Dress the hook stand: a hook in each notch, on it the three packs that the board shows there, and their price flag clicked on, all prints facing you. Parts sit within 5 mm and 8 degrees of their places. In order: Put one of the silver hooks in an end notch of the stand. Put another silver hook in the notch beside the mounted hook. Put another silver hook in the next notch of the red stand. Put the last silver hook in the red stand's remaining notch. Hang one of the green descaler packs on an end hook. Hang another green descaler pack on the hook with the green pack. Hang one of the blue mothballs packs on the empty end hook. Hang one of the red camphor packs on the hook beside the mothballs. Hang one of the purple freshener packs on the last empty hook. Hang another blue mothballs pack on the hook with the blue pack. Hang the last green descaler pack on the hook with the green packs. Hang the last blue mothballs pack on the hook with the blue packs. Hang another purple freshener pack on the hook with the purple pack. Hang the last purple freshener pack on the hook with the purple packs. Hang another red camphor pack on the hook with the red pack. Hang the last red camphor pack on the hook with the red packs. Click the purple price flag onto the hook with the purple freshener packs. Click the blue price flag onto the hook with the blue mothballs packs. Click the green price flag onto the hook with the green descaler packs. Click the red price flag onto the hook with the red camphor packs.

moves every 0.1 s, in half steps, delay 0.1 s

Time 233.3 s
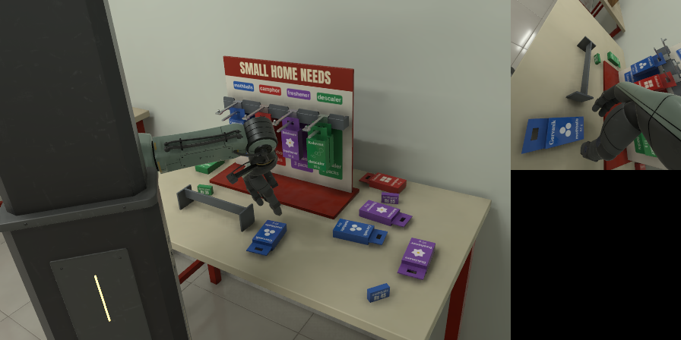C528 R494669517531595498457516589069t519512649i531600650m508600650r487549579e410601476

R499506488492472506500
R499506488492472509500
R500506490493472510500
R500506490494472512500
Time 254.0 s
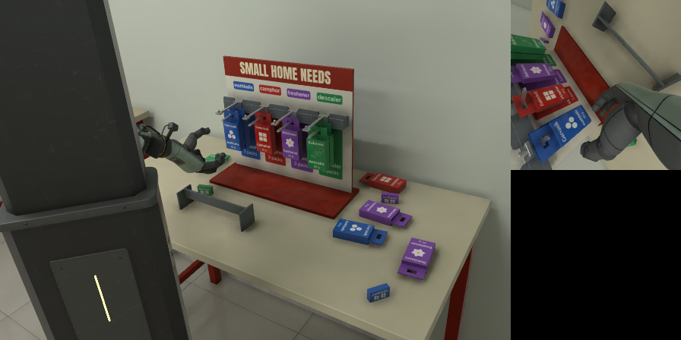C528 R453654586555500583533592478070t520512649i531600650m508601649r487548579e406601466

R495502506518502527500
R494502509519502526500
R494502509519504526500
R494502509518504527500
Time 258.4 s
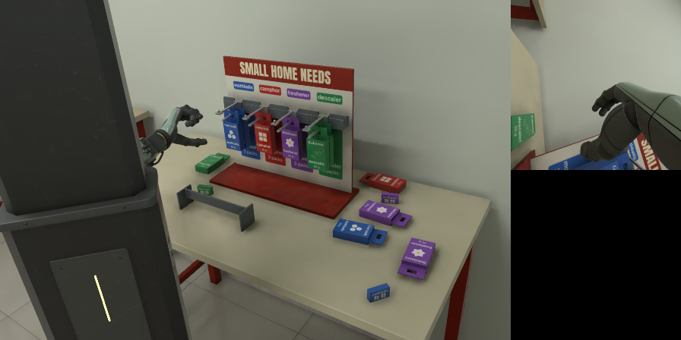C528 R441649607575543551482439577070t520512649i531600650m508601649r487548579e407601476

R498492511515516524500
R497492512515516524500
R498494511515516524500
R498492511515518524500
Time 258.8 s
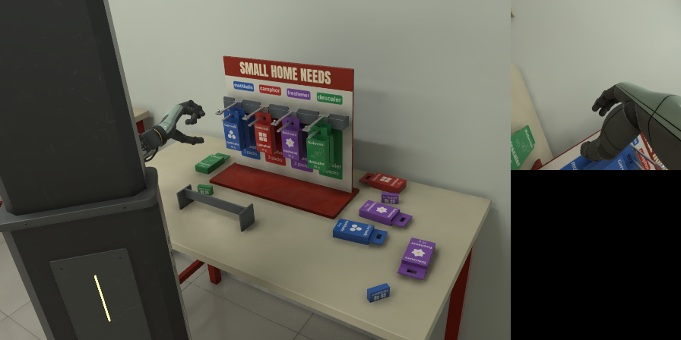C528 R440647609571551548506428569070t520512649i531600650m508601649r487548579e406601482

R500492510514518525500
R498492511514518525500
R499492508512518523500
R499492508512518523500
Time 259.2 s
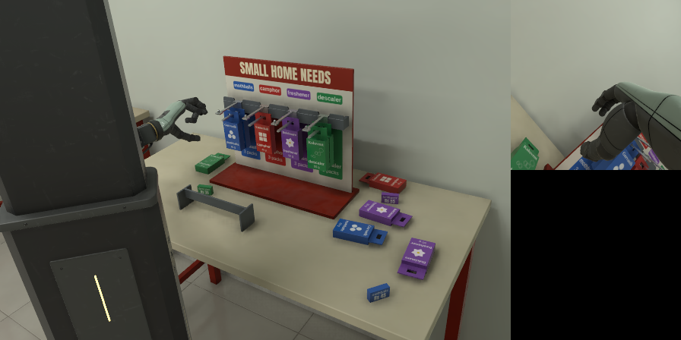C528 R440646611568558545526424559070t520512649i531600650m508601649r487548579e405601486

R500492510512520523500
R500492510512520523500
R500492510511518522500
R499496506505512514500
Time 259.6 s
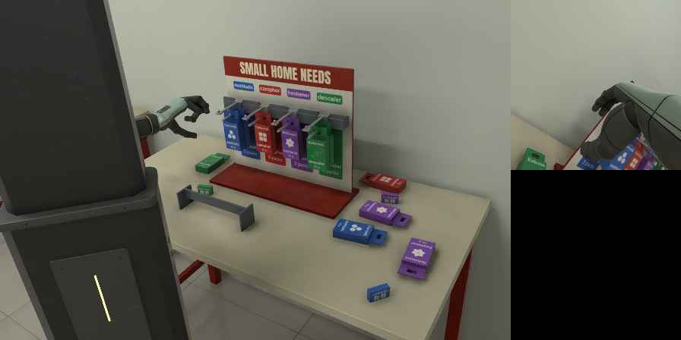C528 R440645613563566542548425546070t520512649i531600650m508601649r487548579e404600492

hold
hold
hold
hold
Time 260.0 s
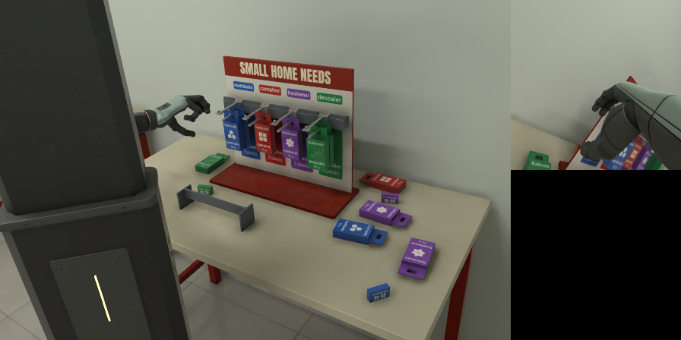C528 R439645614561569540555427541070t520512649i531600650m508601649r487548579e403599495

R502496503504508509500
R503492508510518520500
R501490512512522523500
R501492512510522523500
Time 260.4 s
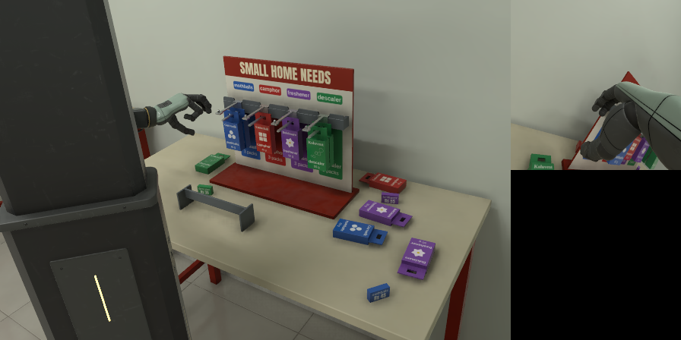C528 R440644615557572539565431532070t520512649i531600650m508601649r487548579e403599497

R503492510510522523500
R504492509510522523500
R505492506508522524500
R504492505507522522500
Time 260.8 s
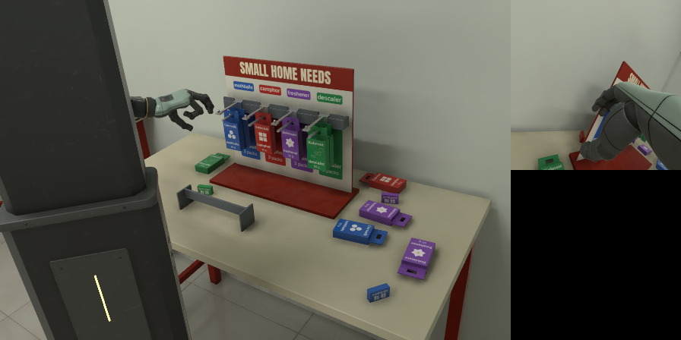C528 R440642617550579536580442515070t520512649i531600650m508601649r487548579e402597504

R503492508507522522500
R504494509505522524500
R503492510505524524500
R502492509505524524500
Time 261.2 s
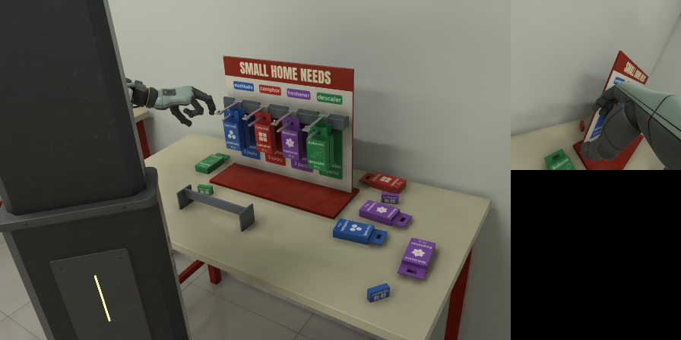C528 R440641618541585532590458497070t520512649i531600650m508601649r487548579e401595511

R504492509504524522500
R506492508502524523500
R506494508500524523500
R506494508500522523500
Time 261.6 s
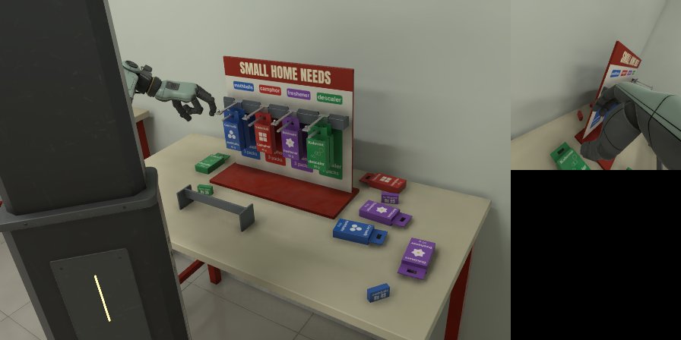C528 R441640620530591528594476476070t520512649i531600650m508601649r487548579e402590522

R506492508500524523500
R505492506497524522500
R506494508494524522500
R506496511491522522500
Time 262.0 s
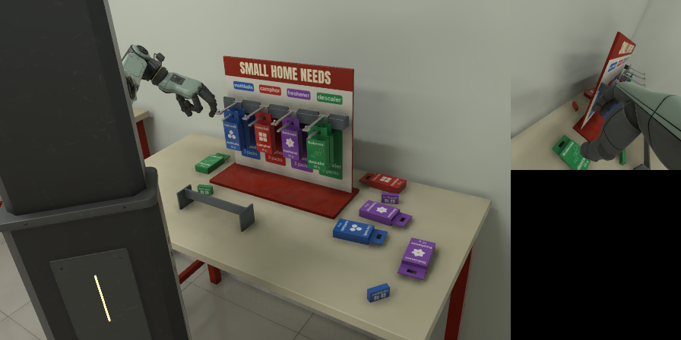C528 R442639621520595523592490461070t520512649i531600650m508601649r487548579e404586529

R506494511487522520500
R507490510484520519500
R505490506486516515500
R502492503488512511500
